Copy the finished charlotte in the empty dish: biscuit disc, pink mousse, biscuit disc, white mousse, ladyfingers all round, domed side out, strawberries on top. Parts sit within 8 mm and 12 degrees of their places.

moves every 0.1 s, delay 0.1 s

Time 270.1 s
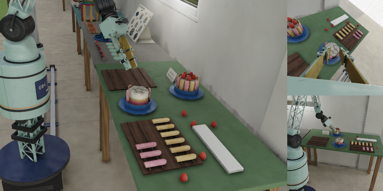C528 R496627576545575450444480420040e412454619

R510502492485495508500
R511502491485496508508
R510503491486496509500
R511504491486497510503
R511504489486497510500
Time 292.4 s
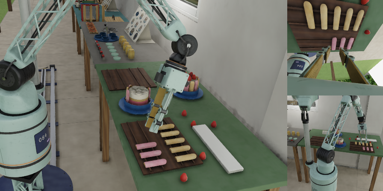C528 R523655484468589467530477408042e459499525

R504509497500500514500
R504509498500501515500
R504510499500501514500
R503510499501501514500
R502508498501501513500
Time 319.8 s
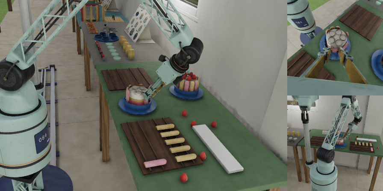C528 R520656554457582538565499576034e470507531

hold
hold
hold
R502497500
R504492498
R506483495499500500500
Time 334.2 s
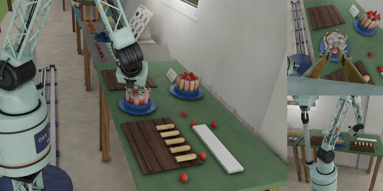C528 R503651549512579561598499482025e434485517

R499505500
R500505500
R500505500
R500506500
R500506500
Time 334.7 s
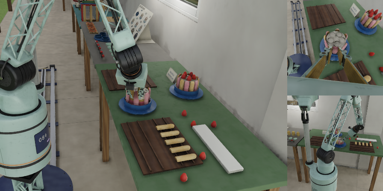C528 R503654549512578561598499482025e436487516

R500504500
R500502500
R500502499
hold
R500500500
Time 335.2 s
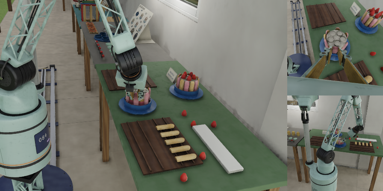C528 R503656549512578561598499482025e438487515

hold
R500500500500500500515
R500500500500500500510
hold
hold
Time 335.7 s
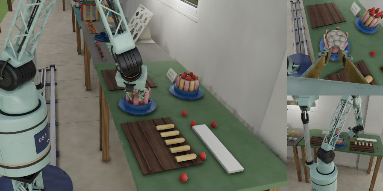C528 R503656549512578561598499482037e438488515

hold
hold
hold
hold
hold
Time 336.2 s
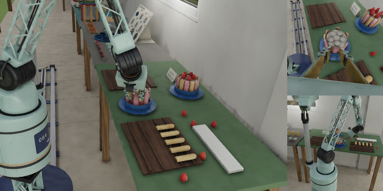C528 R503656549512579561598499482035e438487515

hold
hold
R500499499
R500496498
R500492496
R499485492
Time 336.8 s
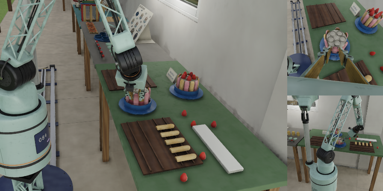C528 R503655548512579561598499482035e437487515

R498480489500500502500
R499481491501500507500
R503487495502501513505
R506494497502501517500
R507498497501501517503
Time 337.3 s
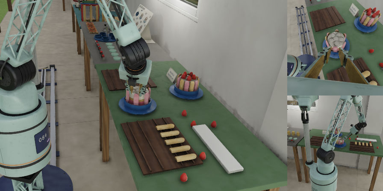C528 R503646544503579562597512480036e433485515

R510501496499501517500
R512502495498500517500
R514503493496500517500
R515504491494501516500
R517504491493501515500
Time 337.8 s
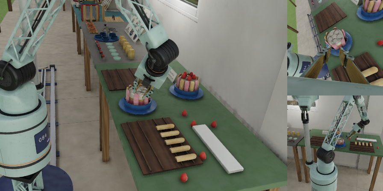C528 R509646540479579558588541477038e448494514

R518504491492501514503
R519505491490501514500
R519506492489501513500
R519507492489501512500
R517506491488501511500
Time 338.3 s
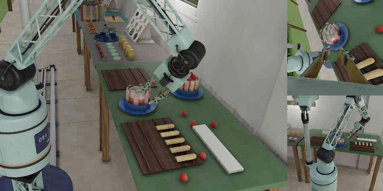C528 R520648535459580545575557466041e465505516

R518507490487502511500
R517507491486502510500
R516507491486502510500
R515506492486502509500
R516507493485502508500
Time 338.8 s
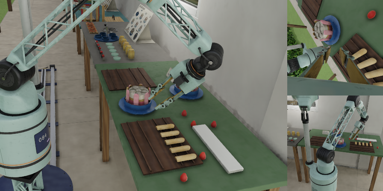C528 R529651530445579527561560448041e479517520

R515506493485502508500
R516507493485502508500
R516508492484502507500
R514508493484502506500
R512507494484503506500
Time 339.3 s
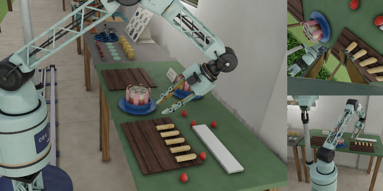C528 R538655525435575509549551430041e491530526

R511508494484503506500
R509508495485502505500
R508507495485502504500
R507506494486502504500
R507507495487501504500
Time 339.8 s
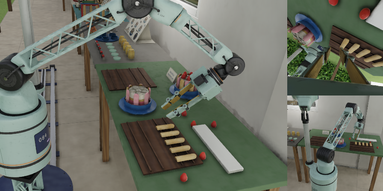C528 R543658521428569493540533415041e500542532

R507507497487501504500
R506505497488501503500
R505505497489501502500
R504504497490501502500
R504505498490501502500
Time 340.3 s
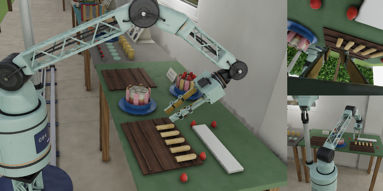C528 R546661519424562481536516408041e506552536

R503504499491501502500
R503504499492501502500
R503507499494501501500
R502509499495500501500
R501512499496500501500
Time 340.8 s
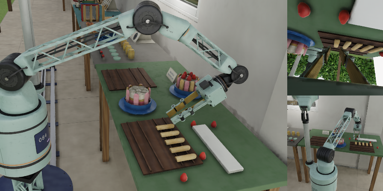C528 R548664518422557475533503406041e510559539

R501513499
R500510499
R500508500
R500506501
R500504501
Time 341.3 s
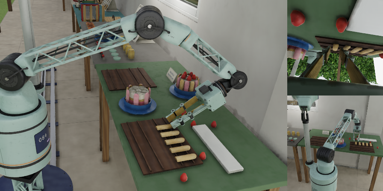C528 R549670518421555473533501405041e513564540

hold
hold
hold
R500502500
R500504499
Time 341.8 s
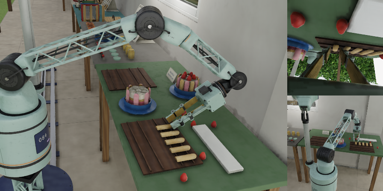C528 R549671518421556473533501406041e513565540

R500504499
R500502499
R500501499500500500480
hold
R500500500
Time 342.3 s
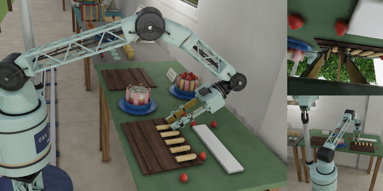C528 R549672517421555473533501406041e513565539

hold
hold
hold
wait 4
R500496500
R499492500
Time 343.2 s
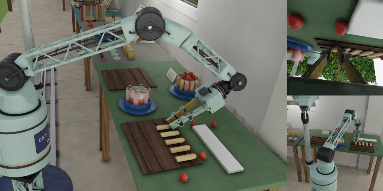C528 R549672518421555473533501406025e513565540

R499486499501500500500
R499481499502500499500
R498481500506500498500
R495484502511500497500
R493488503514500496500
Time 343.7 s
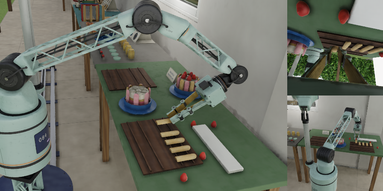C528 R548664518423559476534506406025e510558538

R492488505516501495500
R491489505516501494500
R490489504516501493500
R488489504517501493500
R486489505517501493500
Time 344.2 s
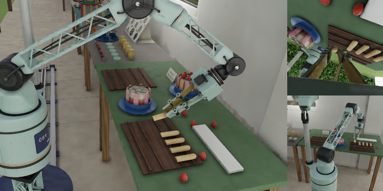C528 R543657520429570494536529411025e501542532

R485489505516501493500
R484488505515501492500
R483488505515502492500
R481488505515502491500
R481489505515502491500
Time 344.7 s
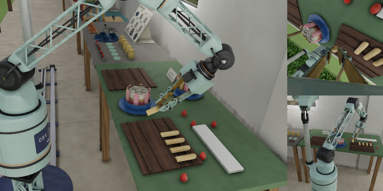C528 R534651524440578516541548422025e487525524

R480489505515503490500
R480490505514503490500
R479490506513503489500
R477490506513504489500
R475490506512504488500
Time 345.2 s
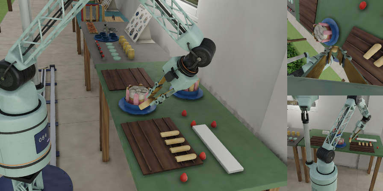C528 R522646527457581539549557434025e469508516

R474491507511505487500
R474492508510505487500
R473493507508505487500
R474494508507505487500
R473494509505505486500
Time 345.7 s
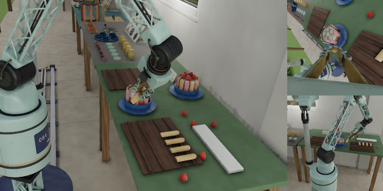C528 R508641532482580557558555440025e446493511

R473495509503506485500
R475495509501505485500
R478496509500504486500
R482498510498503487500
R485499510496503488500
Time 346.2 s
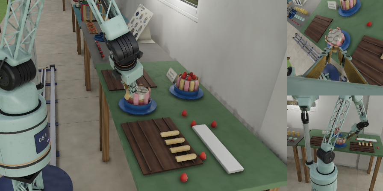C528 R495639537511579561566540436025e422481514

R487500511494502489500
R490501510494500490500
R493502510494499491500
R495504510493499492500
R497504510493498493500
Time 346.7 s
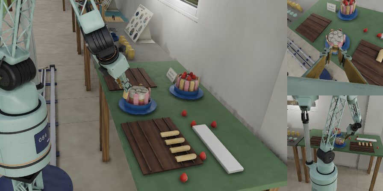C528 R489640543528581552571519432025e406474522

R500504509494498493500
R502504508495498494500
R503505507495497495500
R505507507495497496500
R506508508496498497500
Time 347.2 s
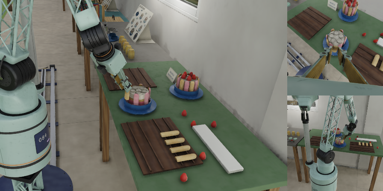C528 R490643548535583544575503434025e402473528

R505508508498499498500
R504508506
R504508504500500499500
R503507503
R502504502
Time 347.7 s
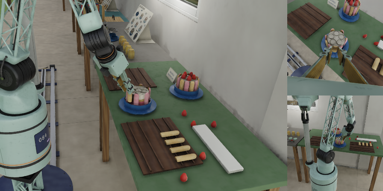C528 R493648551536583542577499436025e407474529

R501502502
hold
hold
hold
hold
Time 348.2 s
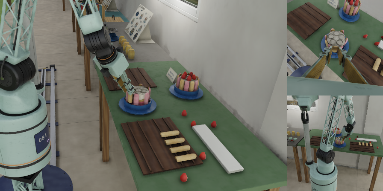C528 R493649552537583542576499436025e409474529

R502500501
R502500502
R502501503
R501500503
R502500502
R501501501
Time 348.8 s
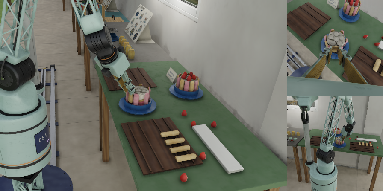C528 R494649553537583542576499436025e409474529

R501502500
R500503500
R500504500
R500505500
R500505500
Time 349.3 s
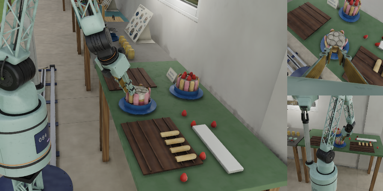C528 R494650553537583542576499436025e411475529

R500504500
R500503500
hold
hold
R500500500
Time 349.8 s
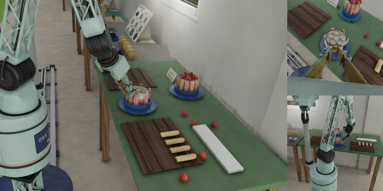C528 R494652553537583542576499436025e413476528

hold
hold
R500500500500500500514
R500500500500500500508
hold
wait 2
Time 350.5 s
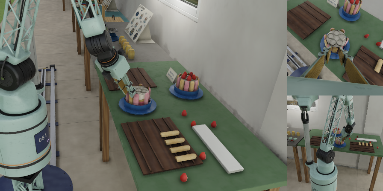C528 R494652553537583542576499436033e413476528

hold
R500496499
R499491498
R498484497501500501500
R498481496503500503504
R500486495506501506500
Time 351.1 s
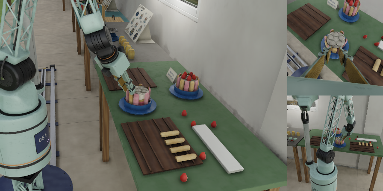C528 R494647552536583543576500435033e409474529

R505493495510501510503
R511498494511500513500
R515499491510499514505
R519501488508498515500
R522503484506498515500
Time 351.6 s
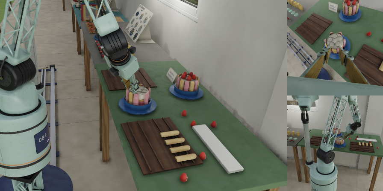C528 R499643548519581556573526437037e417477522

R524505483504497516500
R524506482502496516500
R526508480499496516503
R527508480497496515500
R528509481495496514500
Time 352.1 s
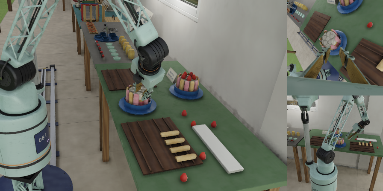C528 R512645537491581558565549442041e441490513

R528509481493496514500
R526508482491496513500
R525508483490497512500
R523507483489497512500
R524509483488498511500
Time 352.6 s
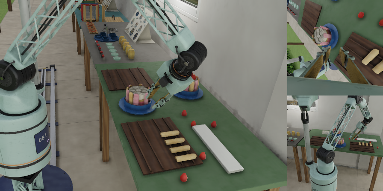C528 R526649526466583545555556438041e464505512

R522509484487498511500
R519508485486498510500
R519509487485499509500
R517508488485499509500
R516509489485499508500
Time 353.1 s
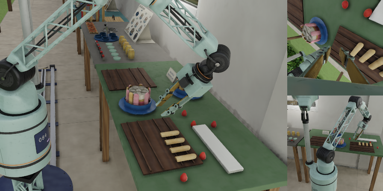C528 R537653517449583523545549426041e481520516

R515509489485500508500
R514507489485500508500
R514508490486500507500
R512507492486500506500
R511507493486500506500
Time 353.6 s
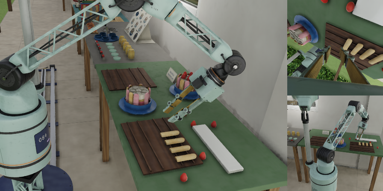C528 R545657511437578503538534414041e494534521

R510507494487500505500
R508507493488500505500
R507506495489500505500
R507507496489500504500
R506506497490499503500
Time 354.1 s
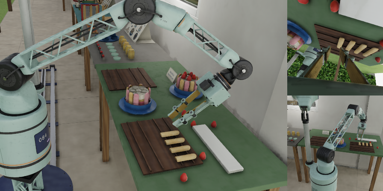C528 R550660507430571487534517408041e502546526

R505506497491499503500
R504505498492500503500
R503506498492500503500
R503507498493500502500
R502510499495500502500
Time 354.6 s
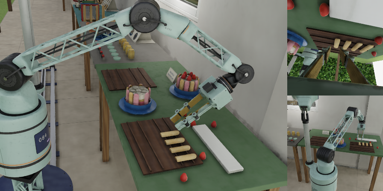C528 R552663505427564477533504406041e508555530

R501512499497500501500
R501512499498500501500
R500510499
R501509500
R500506501
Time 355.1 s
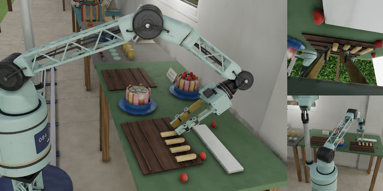C528 R552669504425561475532501405041e511561531

R501504501
hold
R500500500
hold
hold
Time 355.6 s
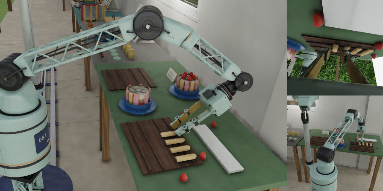C528 R553670505425562475533501405041e512563531

R500502500
R500505500
R499505500
R499503500
hold
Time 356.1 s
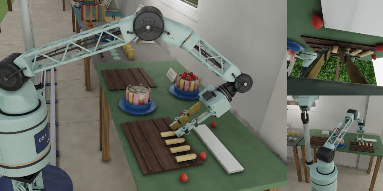C528 R552672505425562475533501405041e512563531

R500501500500500499480
hold
R500500500500500500500
hold
hold
